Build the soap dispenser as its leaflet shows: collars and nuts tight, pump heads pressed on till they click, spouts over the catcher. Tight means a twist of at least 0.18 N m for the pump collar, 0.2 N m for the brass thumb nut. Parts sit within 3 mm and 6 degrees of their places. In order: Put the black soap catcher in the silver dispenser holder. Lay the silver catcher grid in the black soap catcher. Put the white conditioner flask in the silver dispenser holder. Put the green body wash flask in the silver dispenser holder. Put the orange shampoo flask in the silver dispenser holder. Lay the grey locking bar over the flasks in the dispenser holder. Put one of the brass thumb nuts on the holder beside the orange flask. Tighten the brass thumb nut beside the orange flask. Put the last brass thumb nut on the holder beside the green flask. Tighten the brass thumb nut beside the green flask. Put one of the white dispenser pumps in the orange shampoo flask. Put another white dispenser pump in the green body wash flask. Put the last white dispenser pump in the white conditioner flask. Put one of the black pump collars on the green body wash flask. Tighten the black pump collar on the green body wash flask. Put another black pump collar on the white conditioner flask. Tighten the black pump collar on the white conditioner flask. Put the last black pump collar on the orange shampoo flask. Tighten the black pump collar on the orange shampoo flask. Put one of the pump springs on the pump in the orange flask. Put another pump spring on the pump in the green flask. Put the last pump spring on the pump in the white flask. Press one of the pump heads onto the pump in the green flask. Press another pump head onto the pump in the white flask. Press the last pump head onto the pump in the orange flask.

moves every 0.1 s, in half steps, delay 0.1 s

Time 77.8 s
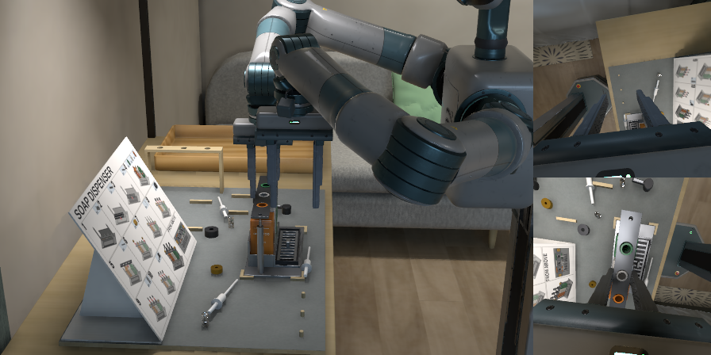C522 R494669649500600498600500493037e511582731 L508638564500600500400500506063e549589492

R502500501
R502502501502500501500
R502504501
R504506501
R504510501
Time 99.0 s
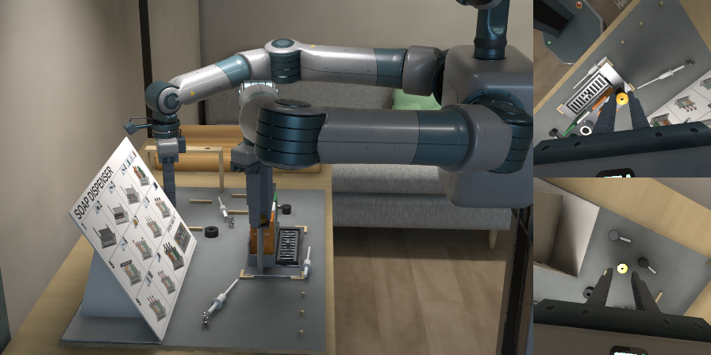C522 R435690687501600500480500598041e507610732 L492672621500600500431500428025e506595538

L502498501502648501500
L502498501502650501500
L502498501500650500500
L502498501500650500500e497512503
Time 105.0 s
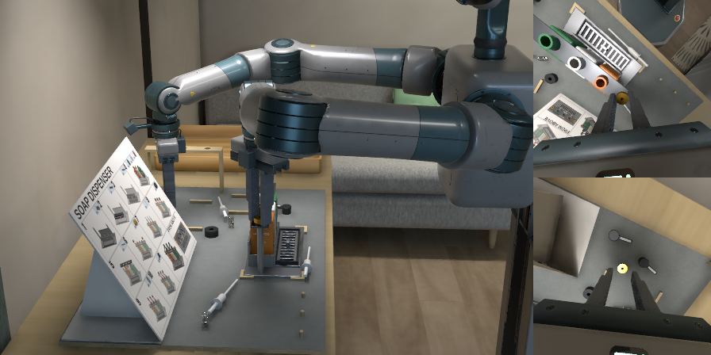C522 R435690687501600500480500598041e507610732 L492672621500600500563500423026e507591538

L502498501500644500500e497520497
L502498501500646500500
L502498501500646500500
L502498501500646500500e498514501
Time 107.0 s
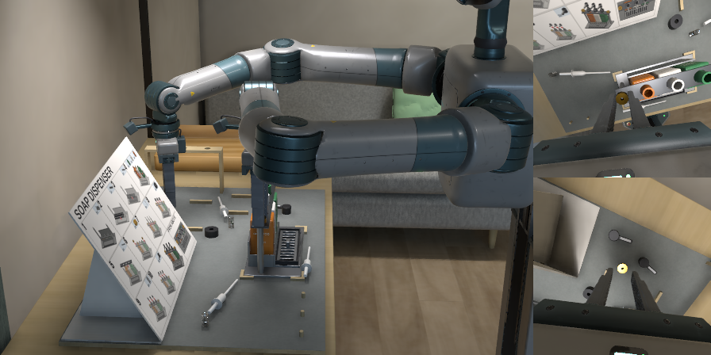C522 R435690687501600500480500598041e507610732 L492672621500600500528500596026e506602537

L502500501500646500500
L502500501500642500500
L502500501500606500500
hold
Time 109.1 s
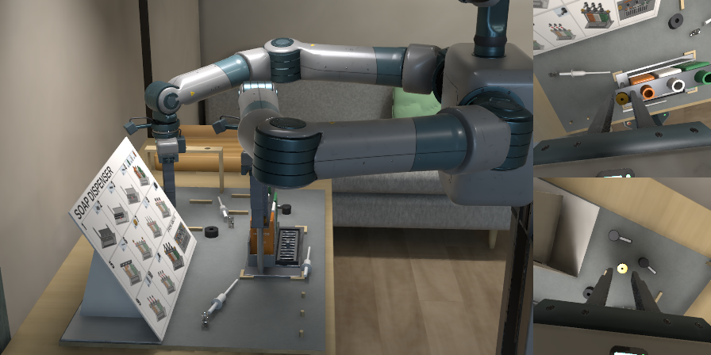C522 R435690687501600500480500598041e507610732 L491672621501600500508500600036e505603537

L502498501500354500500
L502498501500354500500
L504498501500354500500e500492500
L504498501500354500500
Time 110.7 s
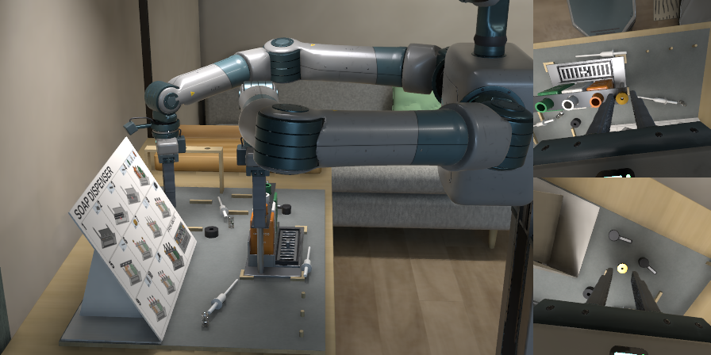C522 R435690687501600500480500598041e507610732 L492672621500600500508500400036e506597537

L502498501500354500500
L502498501500354500500
L502498501498354499500
L504498501498374499500
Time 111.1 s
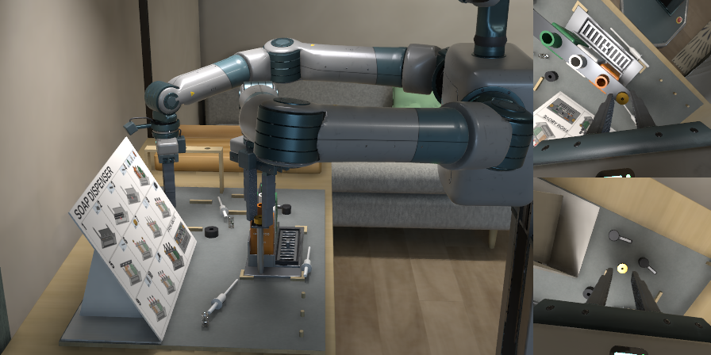C522 R435690687501600500480500598041e507610732 L492672621500600500579500438036e506594538

L504498501500418500500
L504498501500460500464
L502498499
hold
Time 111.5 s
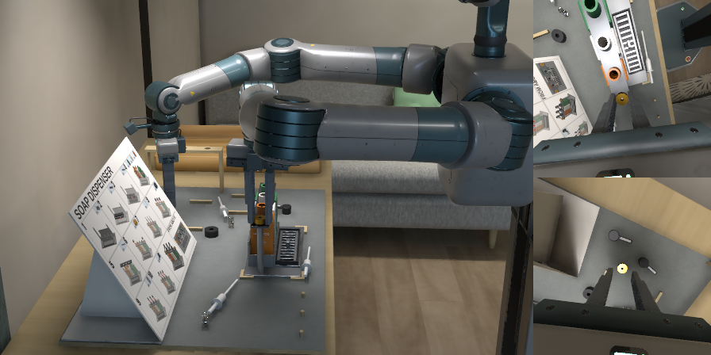C522 R435690687501600500480500598041e507610732 L492672621500600500598500480026e506594538

hold
L502498499500522500500e499498502
L502498499499566502500
L502498499499608502500
L502498501500636500500
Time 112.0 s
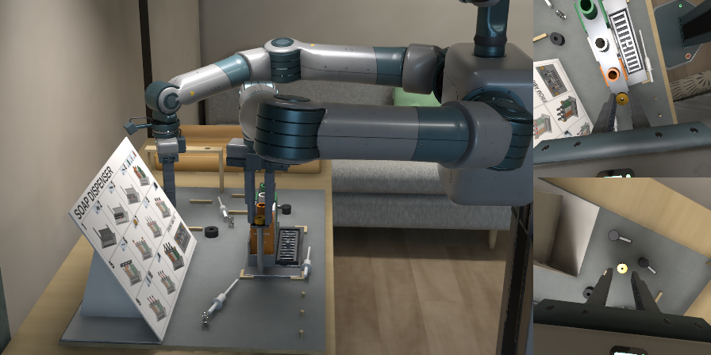C522 R435690687501600500480500598041e507610732 L492672621500600500595500469026e506593538

L500498500500644500500
L500498500500648500500e498512501
L500498500500648500500
L500498500500650500500
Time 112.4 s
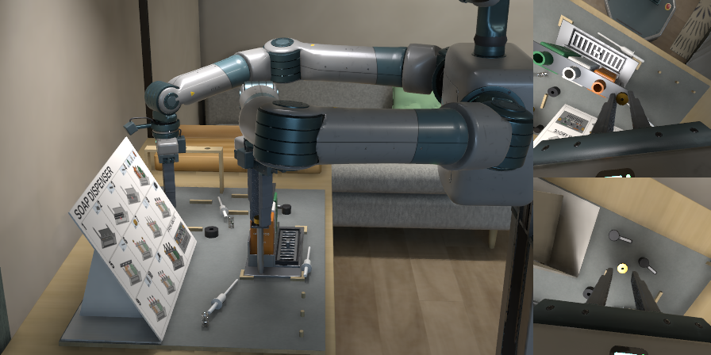C522 R435690687501600500480500598041e507610732 L492672621500600500546500411026e506596538

L500498500502650501500
L500498500502650501500e499516496
L500498500502648501500
L500498500502648501500
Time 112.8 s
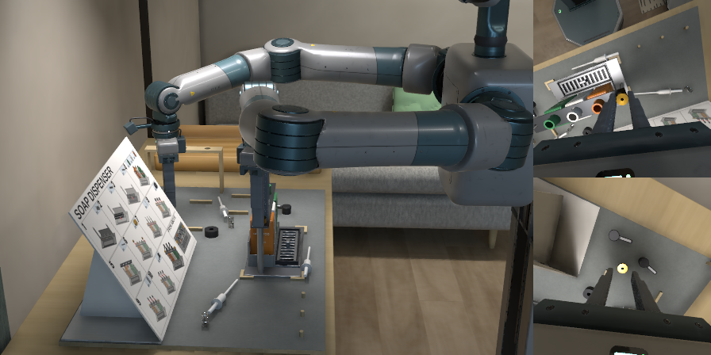C522 R435689687501600500480500598041e507610732 L492672621500600500454500411026e506598537

L501498502502650501500e499514498
L501498502500650500500
L501498502500650500500
L501498502500650500500e499508504
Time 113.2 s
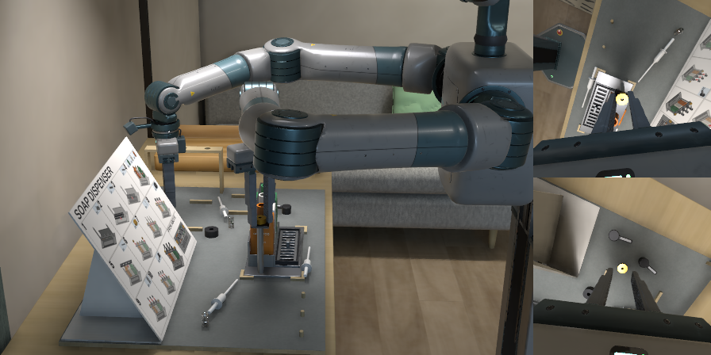C522 R435690687501600500480500598041e507609732 L492672620500600500406500465026e506599537

L501498502500648500500
L501498502500648500500
L501498502500650500500
L504498501500650500500e497512503
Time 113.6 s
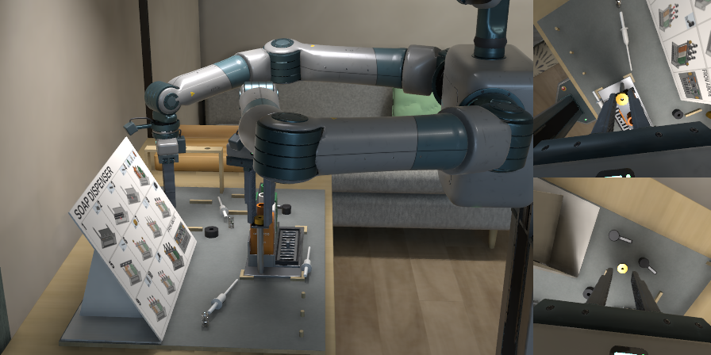C522 R435690687501600500480500598041e507610732 L492672620500600500417500555026e506601537

L504498501500650500500
L504498501500650500500
L504500501500650500500
L504500501500650500500e499506504
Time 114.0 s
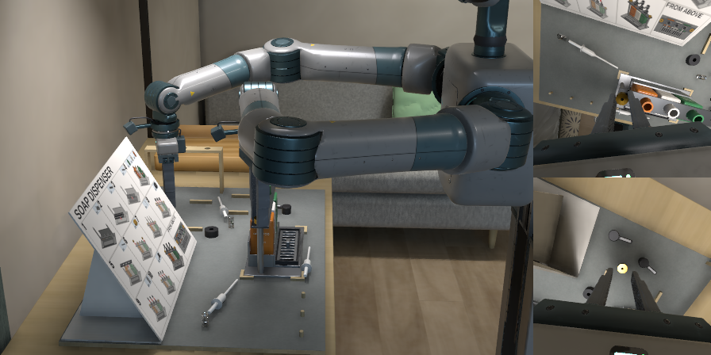C522 R435690687501600500480500598041e507610732 L491672621500600500476500597026e506603537

L504500501500648500500
L504500501500648500500
L502498501500650500500
L502498499500640500500
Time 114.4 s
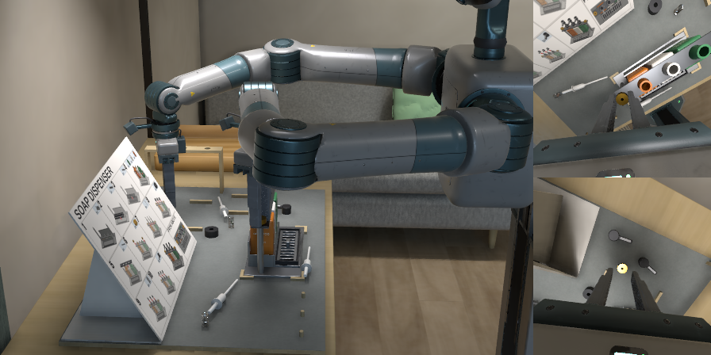C522 R435690687501600500480500598041e507610732 L491672621500600500556500583026e505604537

L502498499500598500500
L502498499500552500500
hold
hold
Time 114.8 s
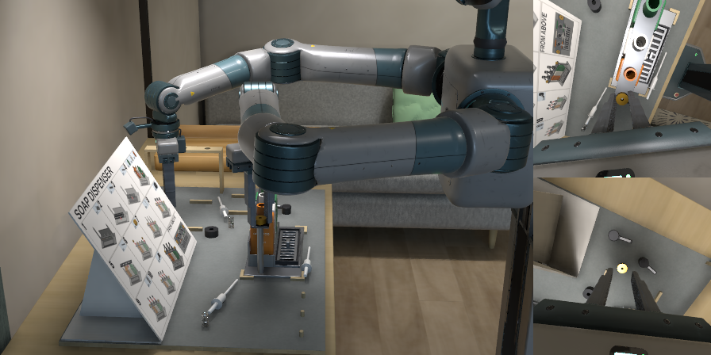C522 R435690687501600500480500598041e507610732 L492672621500600500594500533026e505605537

hold
L502498499500500500514
L502498499500500500510
hold
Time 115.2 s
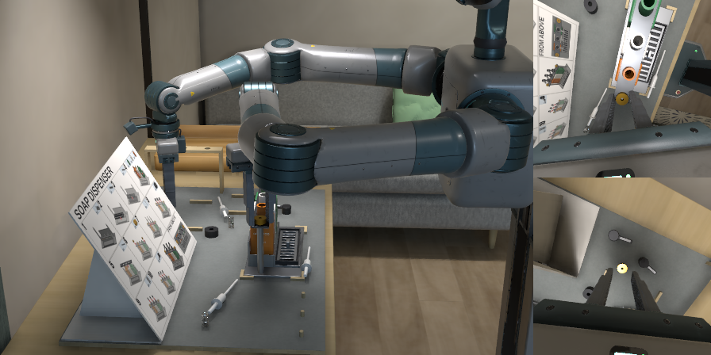C522 R435690687501600500480500598041e507610732 L492672621500600500595500532040e505605537

L502498501500470500500
L501500502500426500500
L502500501500384500500
L504500501500362500500e499496502
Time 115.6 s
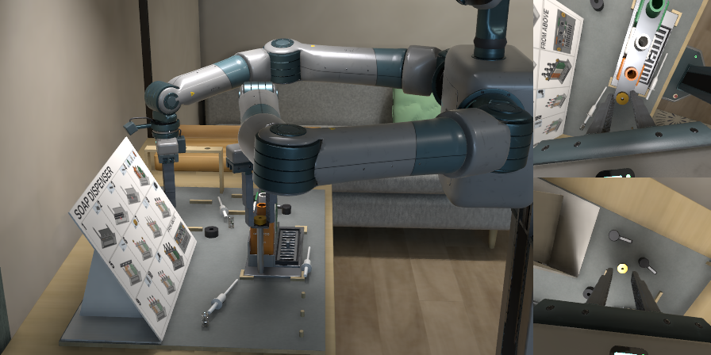C522 R435690687501600500480500598041e507610732 L491672621500600500585500552036e505605537

L504498501500354500500
L502496501500352500500
L502496501500352500500e499492502
L502498501500350500500
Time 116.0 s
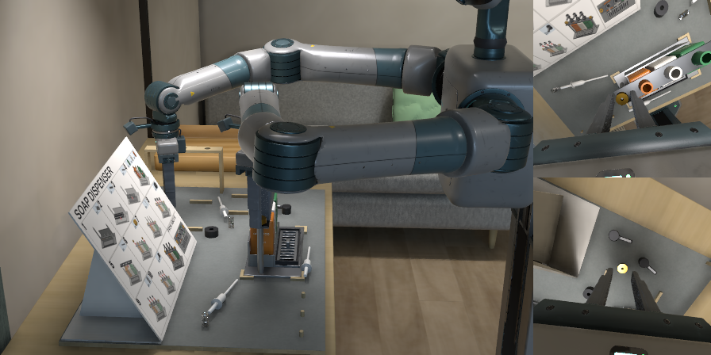C522 R435690687501600500480500598041e507610732 L492672621500600500520500598036e505604537

L502498501500350500500
L502498501500350500500e500492500
L502498501500352500500
L502498501500352500500
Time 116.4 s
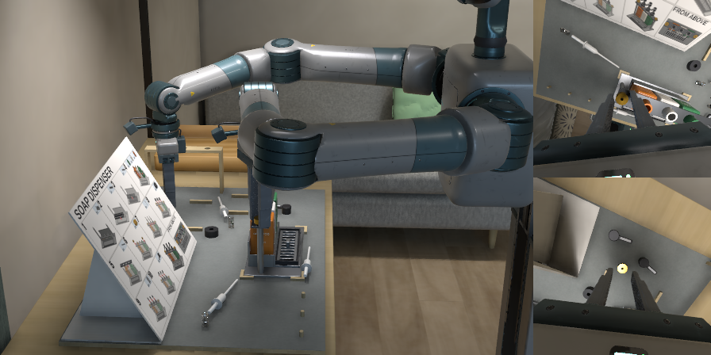C522 R435690687501600500480500598041e507610732 L492672621500600500449500586036e505603537

L502498501500352500500e501488502
L502498501500352500500
L502498501500350500500
L504496501500350500500
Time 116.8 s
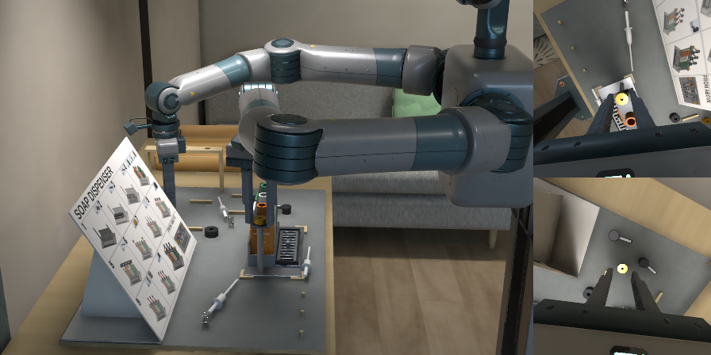C522 R435690687501600500480500598041e507610732 L492673621500600500402500519036e506601537

L504498501500350500500
L502498501500352500500e500492500
L502498501500352500500
L500498500499352502500
